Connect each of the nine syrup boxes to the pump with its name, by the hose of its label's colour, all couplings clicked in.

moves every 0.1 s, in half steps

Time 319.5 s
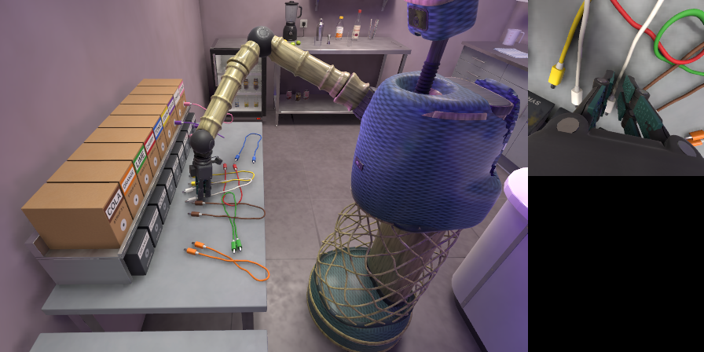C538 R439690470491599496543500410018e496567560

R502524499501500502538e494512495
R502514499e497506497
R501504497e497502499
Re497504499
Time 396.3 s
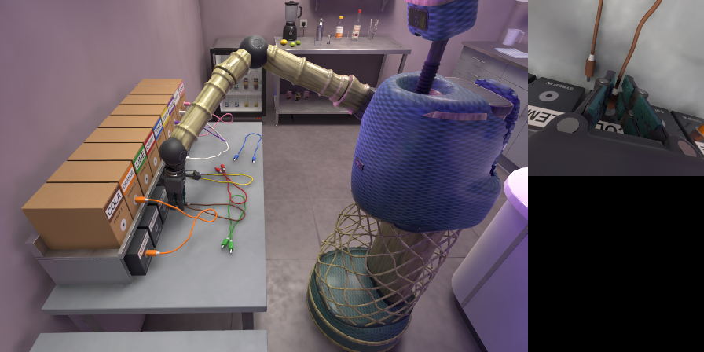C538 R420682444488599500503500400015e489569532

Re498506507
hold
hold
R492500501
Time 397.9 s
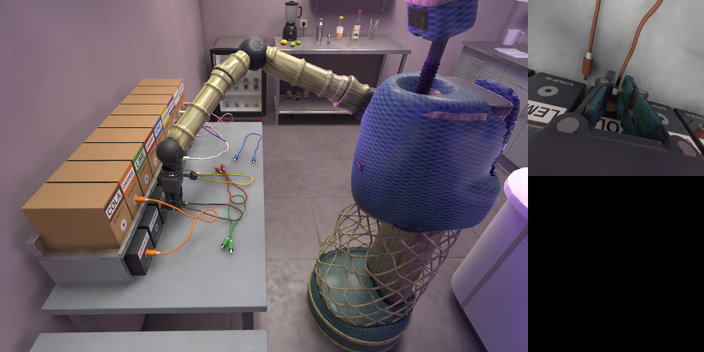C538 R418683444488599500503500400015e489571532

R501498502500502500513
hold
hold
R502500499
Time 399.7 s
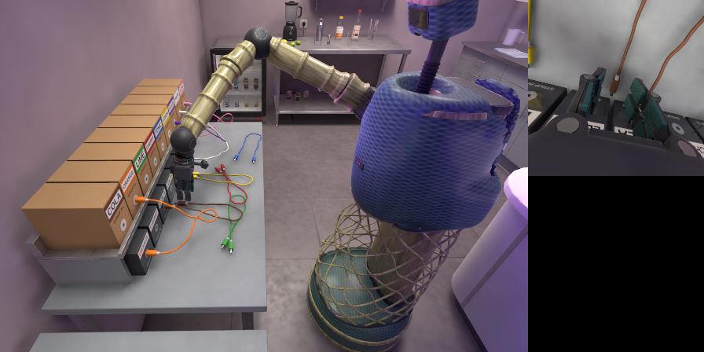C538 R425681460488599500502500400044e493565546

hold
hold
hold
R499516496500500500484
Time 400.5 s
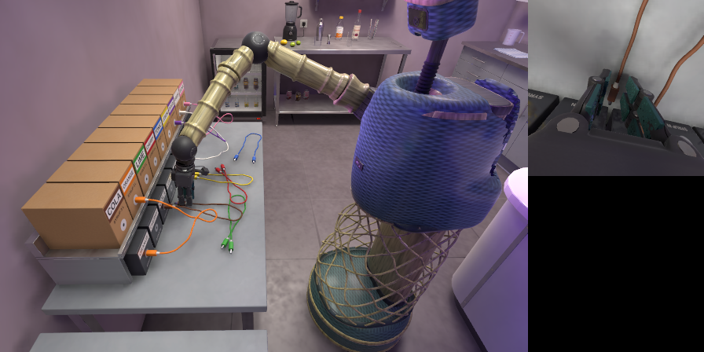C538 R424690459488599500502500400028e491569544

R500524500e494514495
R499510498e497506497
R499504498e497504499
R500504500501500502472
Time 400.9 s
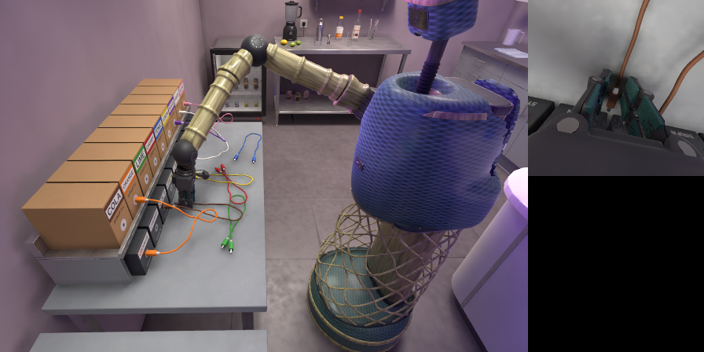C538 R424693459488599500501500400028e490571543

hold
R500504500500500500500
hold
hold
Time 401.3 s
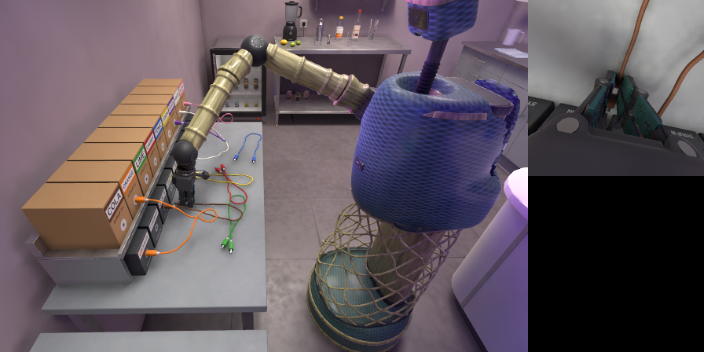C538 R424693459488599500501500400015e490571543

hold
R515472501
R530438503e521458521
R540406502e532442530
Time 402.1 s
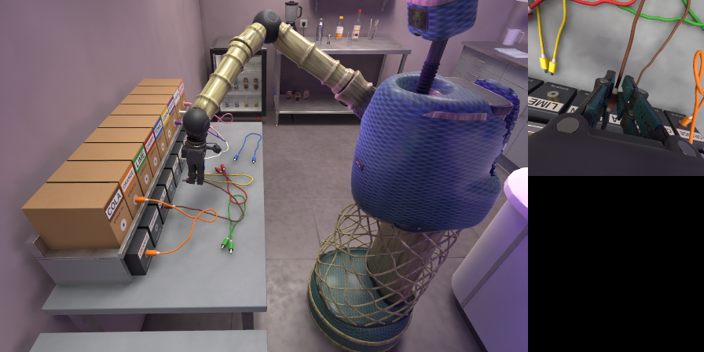C538 R439660459487599500502500400015e501552551

R536390476e535448506
R518400450e522462478
R498416427e506476448
R476444405e490494421
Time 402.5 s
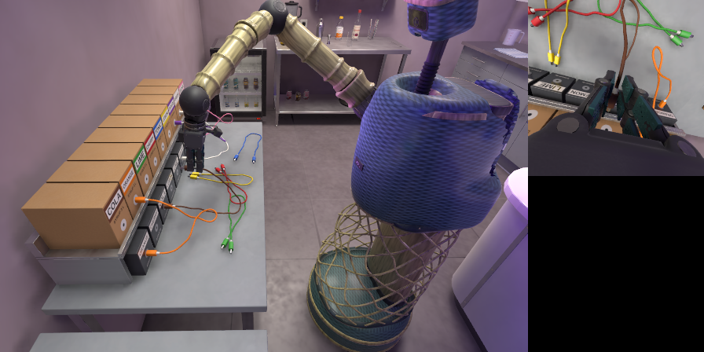C538 R441640447488599500502500400015e506543547

R462468393e478510404
R457486390e474522397
R458494387e477528394
R467502384499498503500e481534393
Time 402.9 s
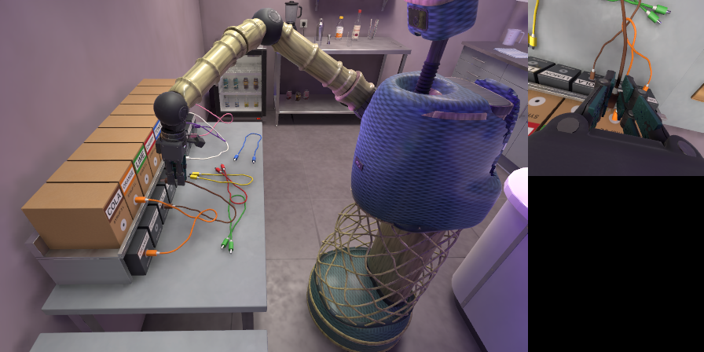C538 R432637423489599501502501400015e501547524

R474508380e484538392
R480518385e487544393
R479530395
R471540423
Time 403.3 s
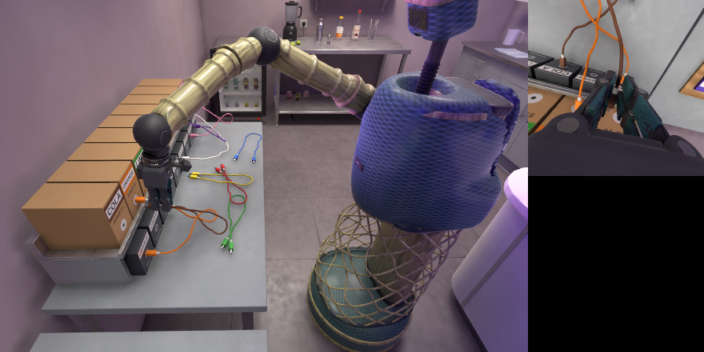C538 R427642399488599501502501400015e498557500

R463542451
R463538476
R469530489
R482516497
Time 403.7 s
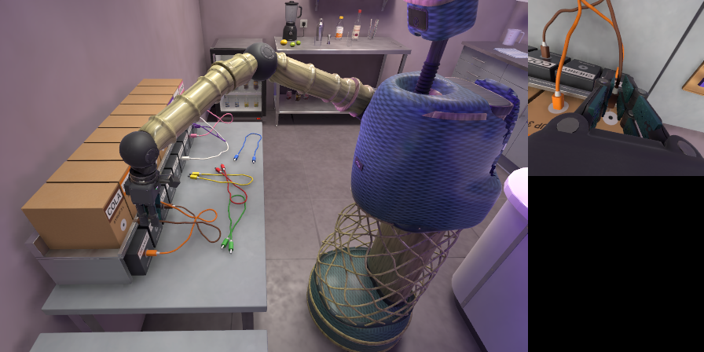C538 R420649394488599500502500400015e495567490

R496506499
hold
hold
R501500502
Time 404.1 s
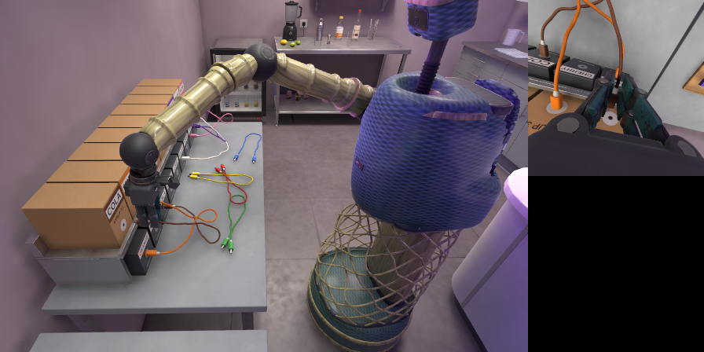C538 R419650394487599500502500400015e495567490

hold
hold
R500498500
hold
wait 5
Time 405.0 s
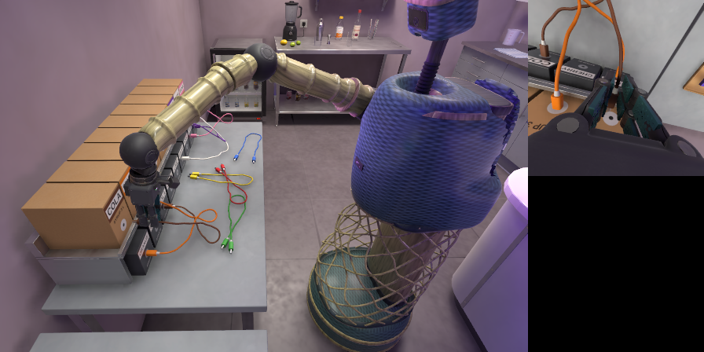C538 R419649394488599500502500400015e495567490

R494500494
R486502488
R483504485
R482504489499500503500
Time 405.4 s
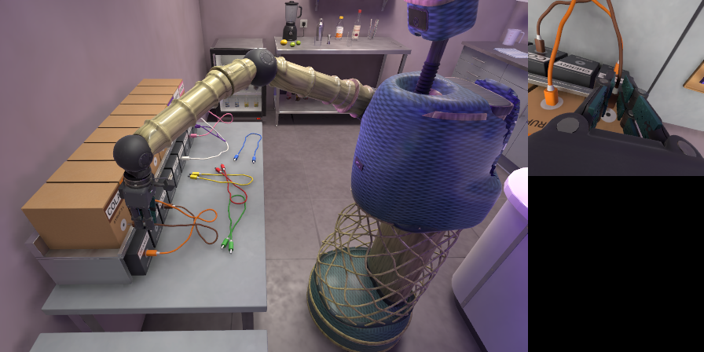C538 R416650391488599500502500400015e495570487

R488502495e495512497
R493498498
R495500497
R495500497
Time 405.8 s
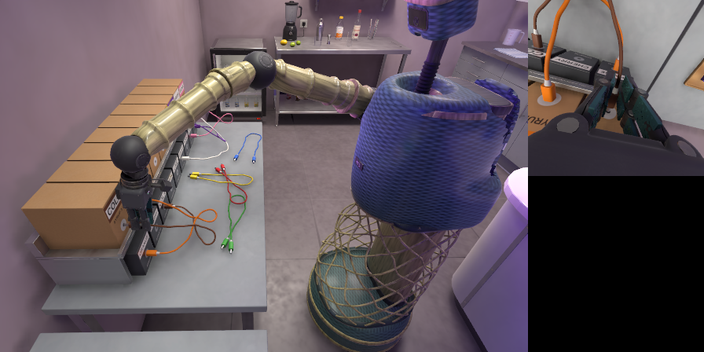C538 R414650391487599500503500400015e494572486

R494500500
R494500500
R494500500
R492500501
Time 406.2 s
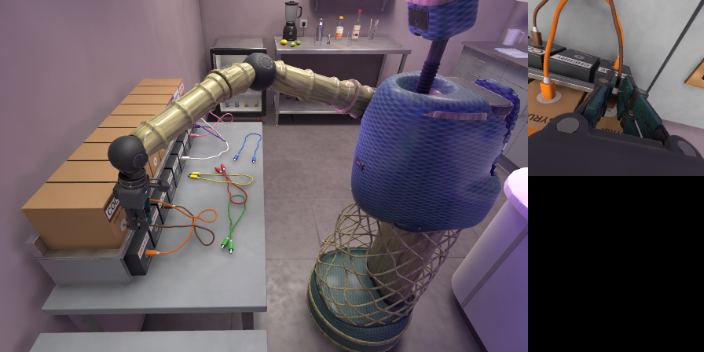C538 R413650391487599500503500400015e494573485

hold
hold
R494500502
hold
hold
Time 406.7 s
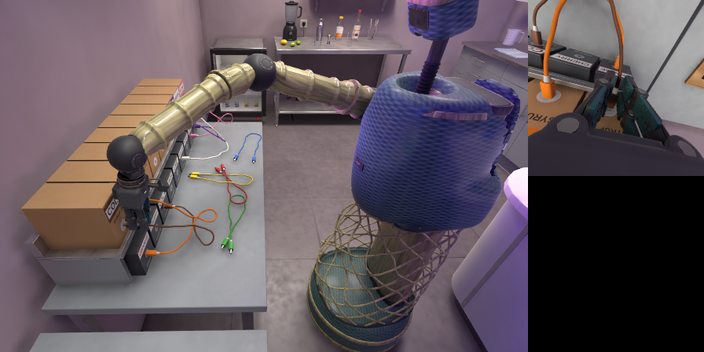C538 R413650391487599500503500400015e494573484

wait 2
R490500501
R484500501
R479502500
R477502501
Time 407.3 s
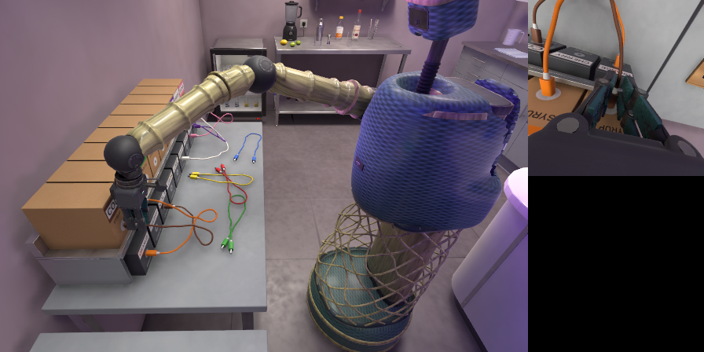C538 R411650391487599500503500400015e494575483

R475502502
R475502502
hold
hold
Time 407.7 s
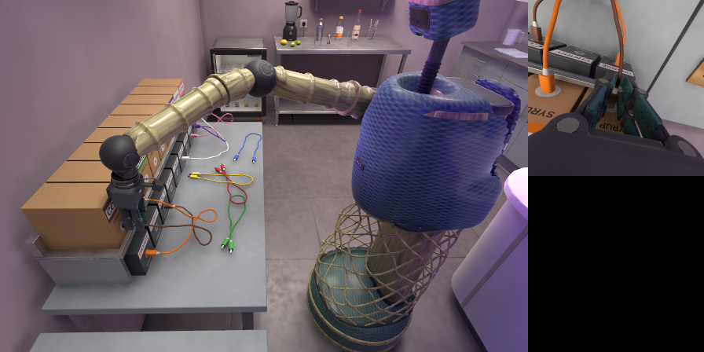C538 R410650391489599500503500400015e494577481

R490502501
R497502503
R499502503
hold
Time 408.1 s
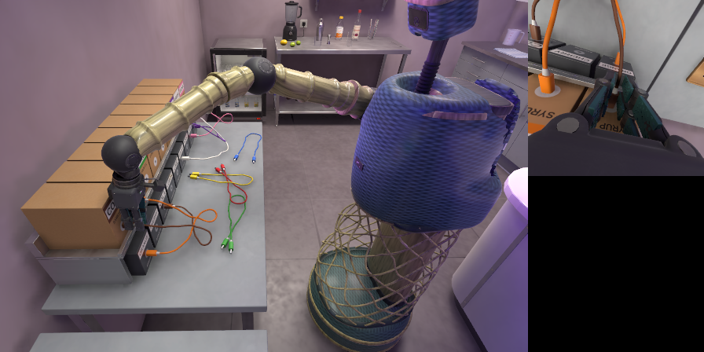C538 R410650391487599499503500400015e494575483

hold
R498502501501500502513
hold
hold
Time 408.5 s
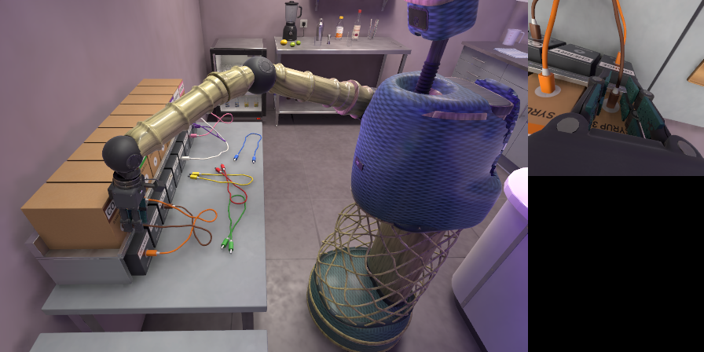C538 R410650391486599499503500400028e494575483

hold
R502498499
hold
hold
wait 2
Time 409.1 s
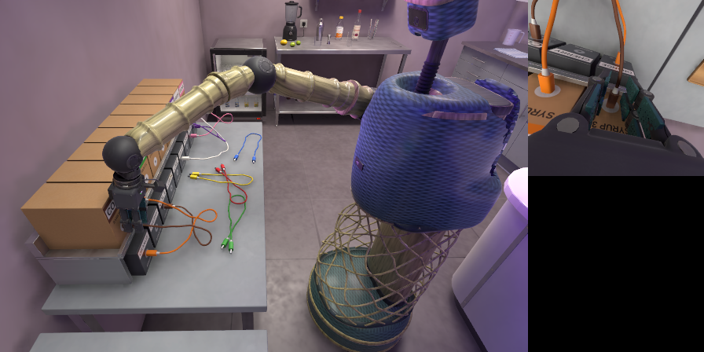C538 R410650391486599500503500400028e494575483

R513468506
R528442521500502500516e505454536
R542446558500506500500
R550472591499510498500
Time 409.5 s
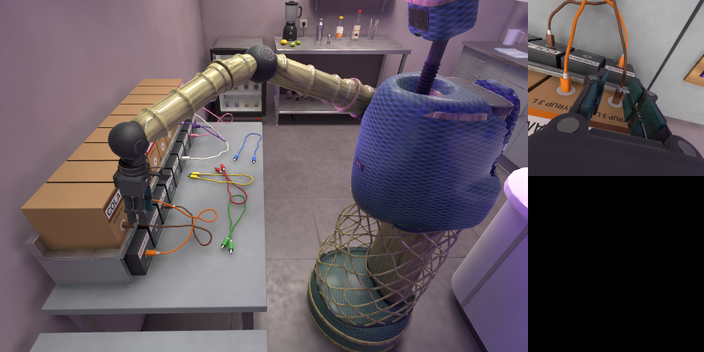C538 R415642397486599500501500400044e496566492

R552486610499518498500
R552496611499524498500e516434610
R554498611501526497500e519444605
R552500611501528496500e525448599
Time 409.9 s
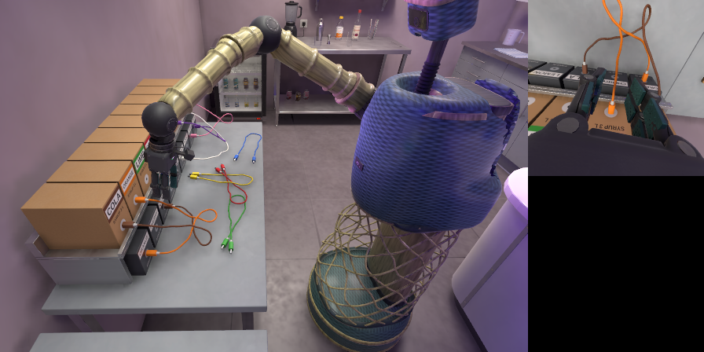C538 R427640421486599502485500401044e500550516

R551500614501528496500e530450595
R551502614501530497500e534454592
R553500613501530497500e539456588
R552500611501530497500e542460587
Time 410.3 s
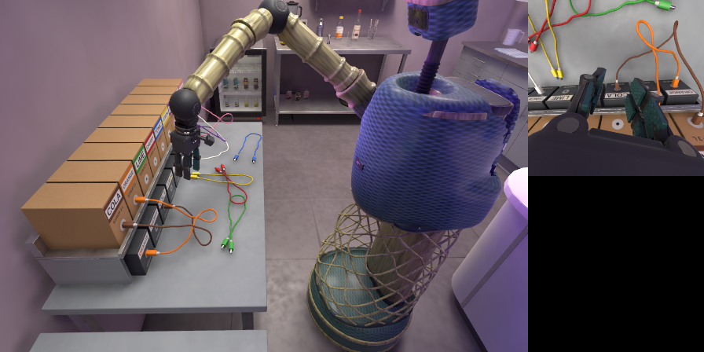C538 R438640446487599504464499407044e508539537

R552502611501532497500e546464584
R550502612501532497500e548468584
R550500612501530497500e549470583
R552500611501530497500e553472580
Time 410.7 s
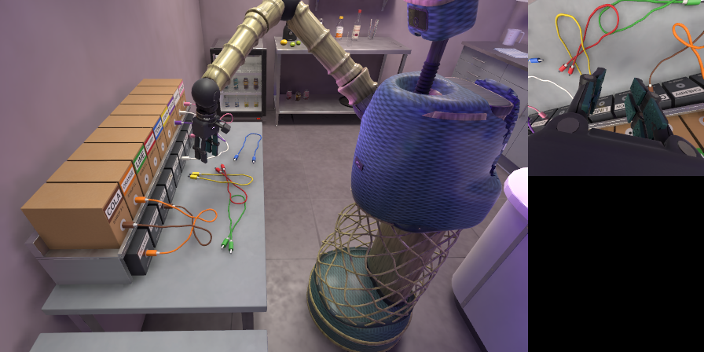C538 R448640467488599507445499416044e519531556

R552502611501532497500e556476579
R552502611501532497500e559482580
R548508613501530497500e556488579
R541520611501530497500e548496573
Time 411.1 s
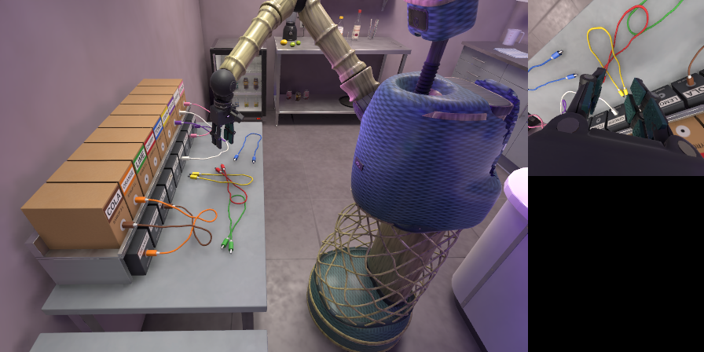C538 R461641495491599509426499433044e532527574

R523548600501530497500e526508555
R502576585501530497500e500520532
R478596564502528499500e470528505
R465606541502526499500e448536483
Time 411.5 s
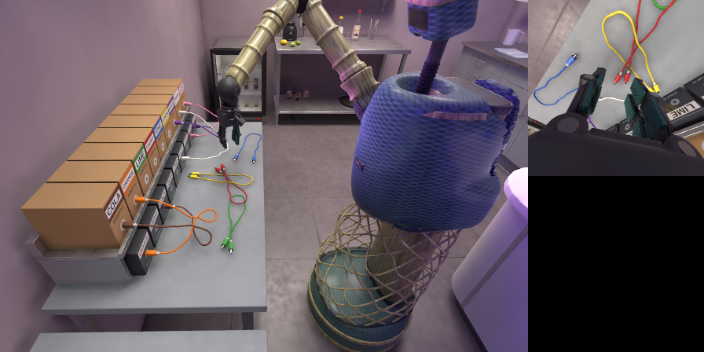C538 R462656513494599510413500451044e532531582

R462604525500524500500e440538471
R462594518500520500500e443540472
R469576516501512502500e453536479
R476560512501506502500e466530486
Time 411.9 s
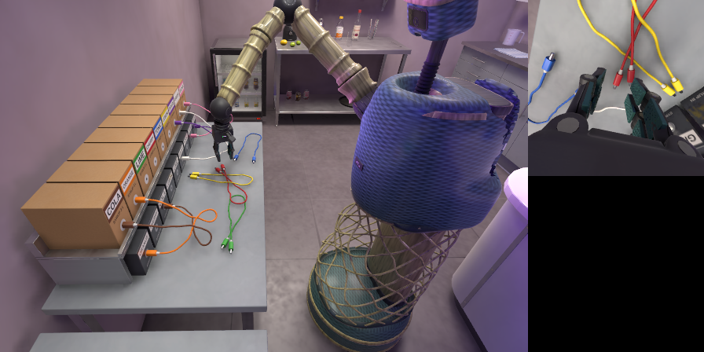C538 R455677519496599511407501464044e520540577

R486530502
R496508499
hold
hold
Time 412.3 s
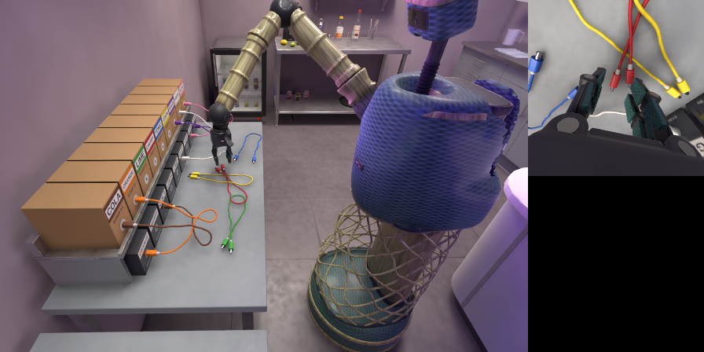C538 R453681519496599511406500465044e518542576

R494514514503500501477
R490528528
R489538531504500501500
R490542526e482520497
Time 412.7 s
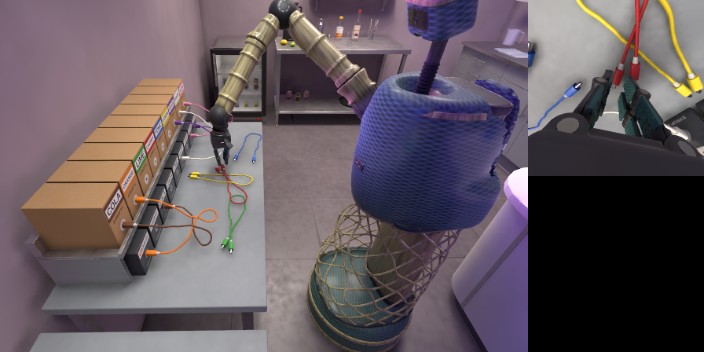C538 R451685523495599513406500465020e516544575

R495538516503500501500e483520499
R502530506501502502500e486512494
R513516500501510502500e494500489
R522502497500520500500e503490489
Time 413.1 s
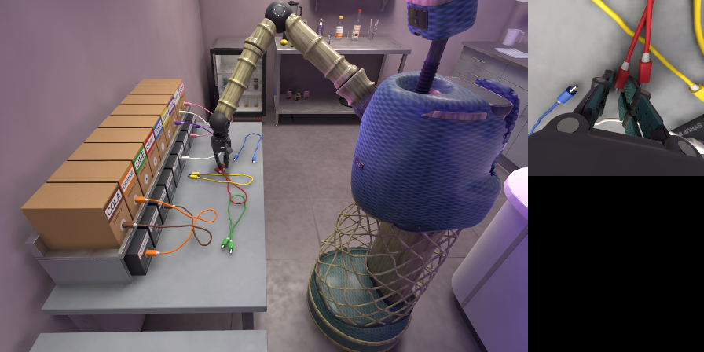C538 R451692526495599514405500468021e513546574

R529502497500524500500e505488488
R525502494500522500505e504488486
R518502484e496492480
R508502472502504499500e490496476
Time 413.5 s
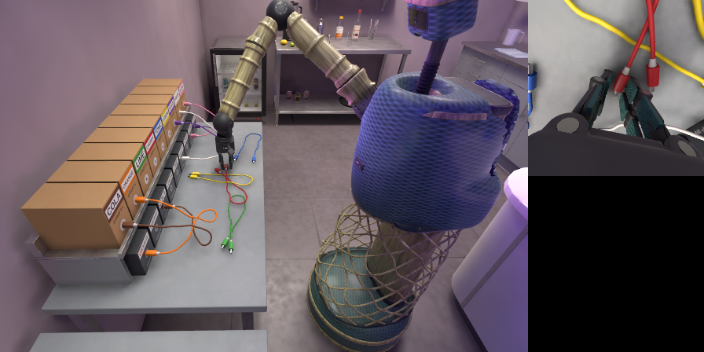C538 R456692525497599515402500482026e514544571

R504502465e488500475
R503502463
R506502467
R505502471
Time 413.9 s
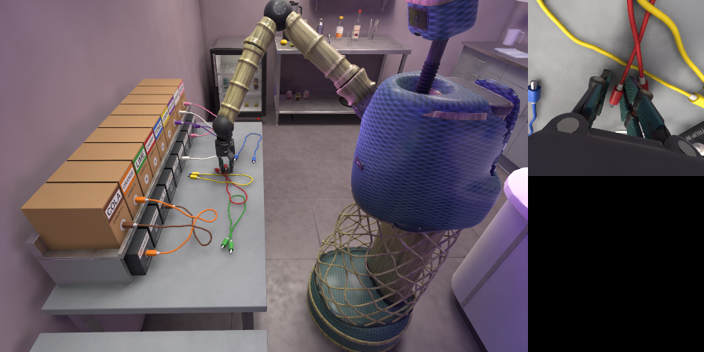C538 R457692518498599515402500483026e512543566

R503502482
hold
hold
hold
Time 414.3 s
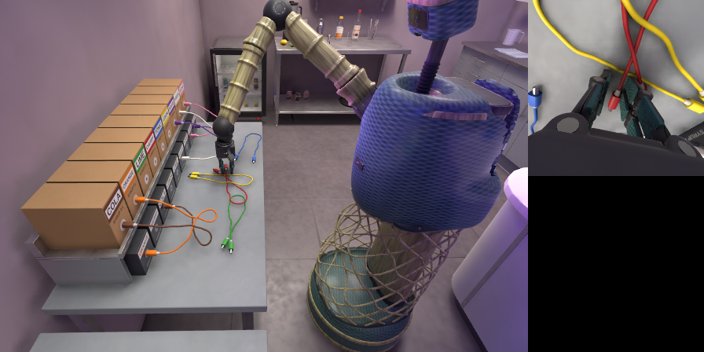C538 R458692515498599515402500483026e511543564

R497494497500502500500
R494490495500504500500
R495496497500504500500
R496506499
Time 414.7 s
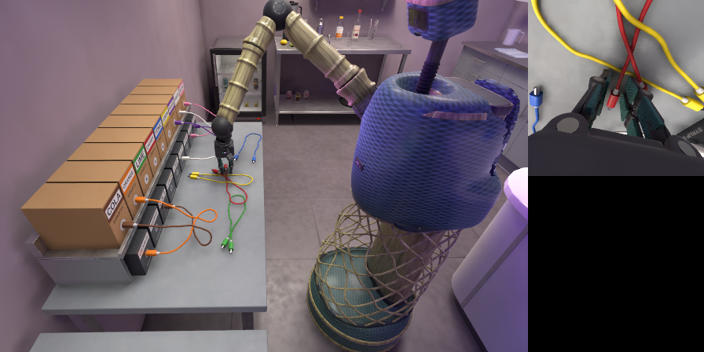C538 R457691515498599515401501485026e511543563

R497508499500502500500
R498508501
R500508500500500500474
hold
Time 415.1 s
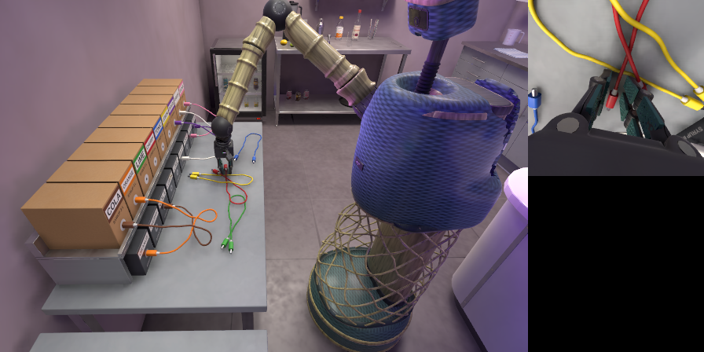C538 R456691515497599515401500486022e511543563

hold
hold
hold
hold
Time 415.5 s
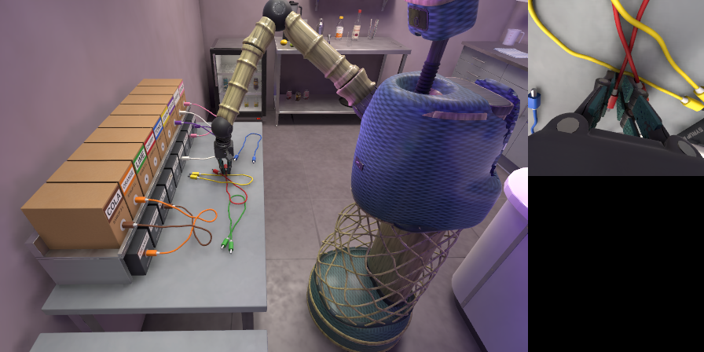C538 R456692515498599515401500485014e511543563

hold
R501468502500498500500e518488517
R504426505500494500500e541470535
R511392515500482500500e562456556
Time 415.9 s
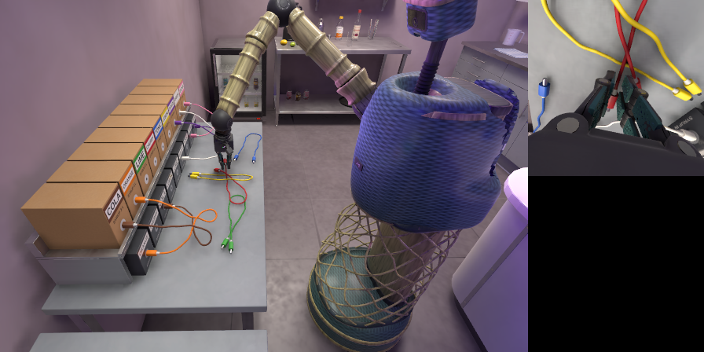C538 R457681516497599515402500481014e516540567

R519380526500470500500e575456571
R522380537502464499500e585462582
R523382545501462497500e590472585
R524380543501460497500e590480585
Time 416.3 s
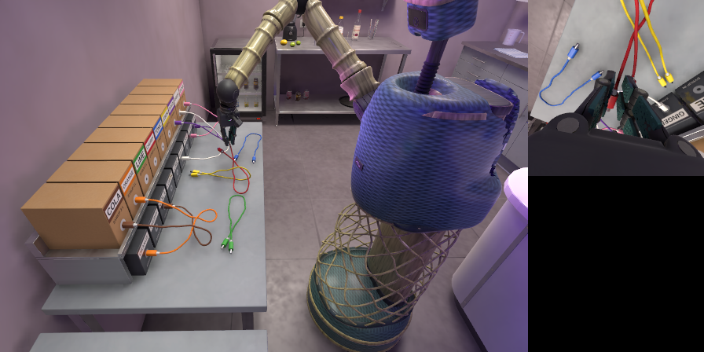C538 R461655524493599513411499455014e534531584

R522378537502460499500e586488580
R517376526502458499500e578494566
R509374514501458497500e564498551
R501372502501458497500e548496533
